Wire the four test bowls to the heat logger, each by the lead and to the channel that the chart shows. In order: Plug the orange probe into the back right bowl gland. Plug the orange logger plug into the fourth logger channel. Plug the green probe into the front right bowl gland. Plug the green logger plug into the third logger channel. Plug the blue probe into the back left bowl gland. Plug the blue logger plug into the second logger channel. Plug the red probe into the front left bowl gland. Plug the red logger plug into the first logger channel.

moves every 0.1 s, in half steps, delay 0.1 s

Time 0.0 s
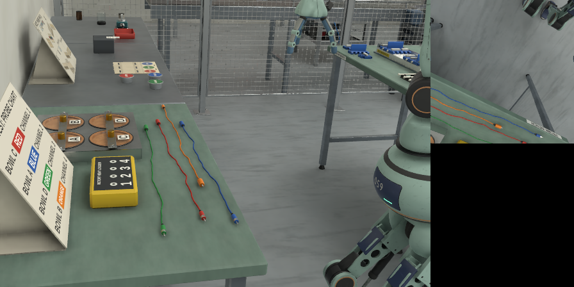C523 R575588647501600500525500403142t500418647i571541647m429541647e653517609

hold
B501499500
B504496500
B508492500
B512488500
B515484500
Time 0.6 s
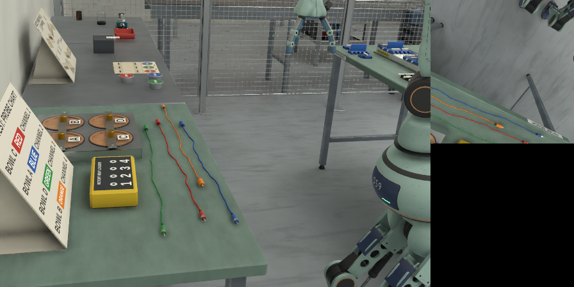C523 R574588648500600500525500403142t500418647i571541647m429541647e652517610

B519480500
B522476499
B525473499
B528471500
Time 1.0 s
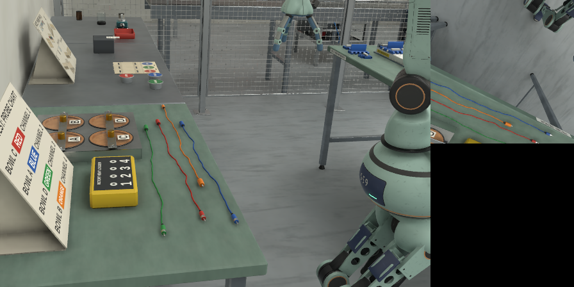C523 R566588653500600500525500403142t500418647i571541647m429541647e642517616

B530469500
B532467500
B534464499
B536463499
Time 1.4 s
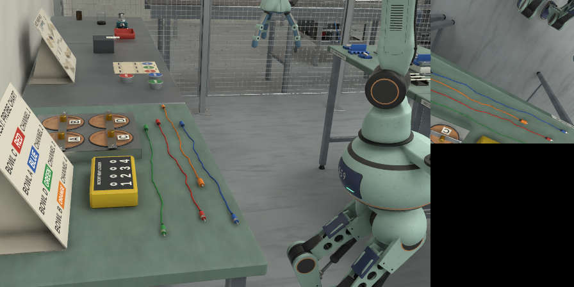C523 R548588664500600500525500403142t500418647i571541647m429541647e626516626

B536462500
B537461500
B537461499
B536462499
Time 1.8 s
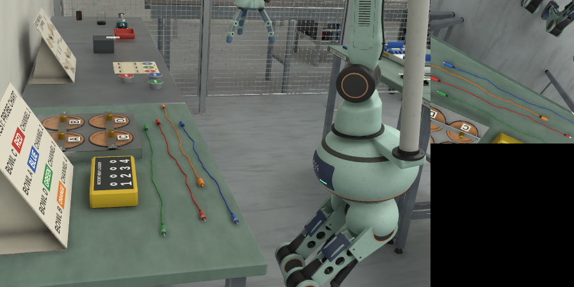C523 R529588677500600500524500403142t500418647i571541647m429541647e607516638

B535463500
B534464500
B533466500
B531468499
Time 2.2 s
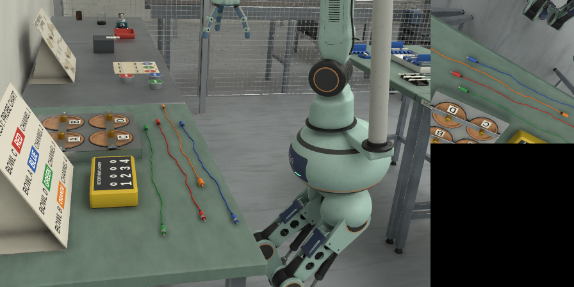C523 R510588689500600500524500403142t500418647i571541647m429541647e588516651

B529470499
B526473500
B523476500
B519480500
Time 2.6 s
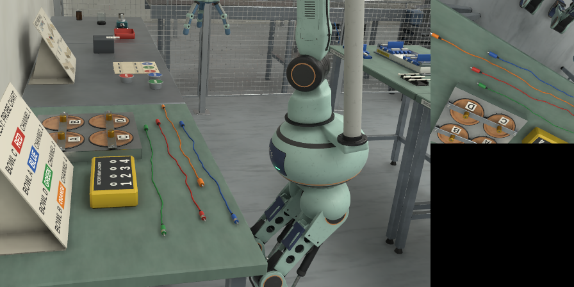C523 R494588699501600500524500403142t500418647i571541647m429541647e573516660

B516483500
B512487500
B508491500
B505495500
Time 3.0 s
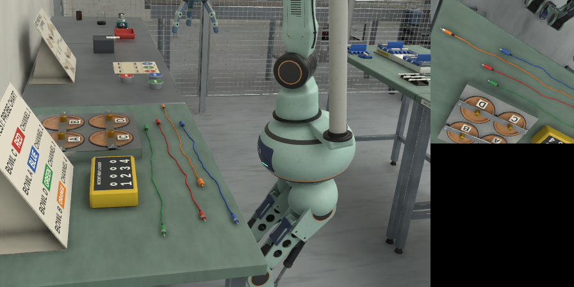C523 R486588705501600500524500403142t500418647i571541647m429541647e564517666

hold
hold
hold
hold
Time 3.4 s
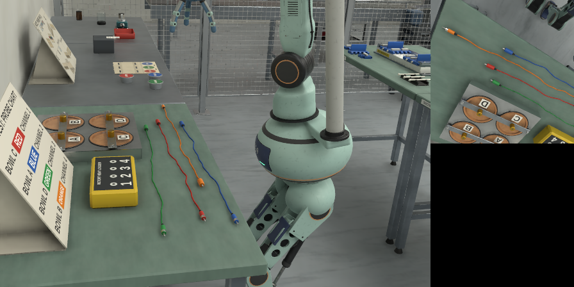C523 R484588705501600500524500403142t500418647i571541647m429541647e562517667

hold
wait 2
Rt500504500i497499499m503499499
Rt500506501i492495502m508495502
Rt500528507i479488506m521488506
